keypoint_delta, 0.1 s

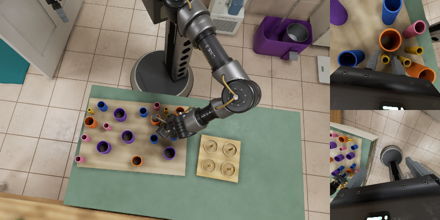R -365 674 590, 0 100 0, -41 0 91, 110. L 14 1056 234, -30 92 26, 65 0 76, 35. Camera 1101, 3 96 28, 100 -3 0

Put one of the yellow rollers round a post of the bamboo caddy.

R500500501 L501499501499501499499501499
